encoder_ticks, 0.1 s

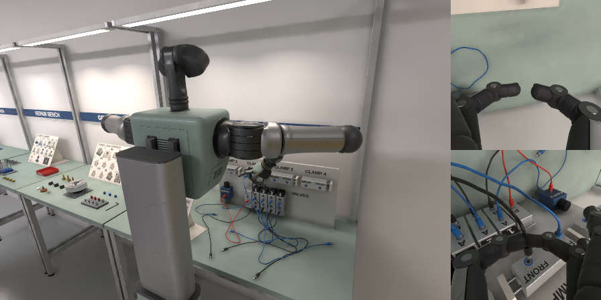R joints 84 54 -103 120 -38 -9 61, 492 -75 235, 23 56 -79, -3 82 57, 0, tips 0 -8 128, 23 78 145, 0 4 130, -23 78 145. L joints 84 75 -97 106 -74 -6 11, 460 432 201, 7 -2 -100, 33 94 0, 11, tips 0 15 129, 23 -103 129, 0 -14 130, -23 -103 129. Torso joints 924. Base. Camera -587 -534 793, 83 47 -31, 48 -87 -5
2998,2658,872,3414,1620,1948,2738,0,0,-8,128,23,78,145,0,4,130,-23,78,145,3004,2900,947,3254,1203,1982,2172,11,0,15,129,23,-103,129,0,-14,130,-23,-103,129,924,0,0,2048

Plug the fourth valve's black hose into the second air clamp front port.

2998,2656,873,3407,1620,1952,2735,0,0,-4,126,23,77,145,0,-4,125,-23,77,146,3004,2899,947,3253,1203,1982,2172,12,0,15,129,23,-103,129,0,-14,131,-23,-103,129,924,0,0,2048
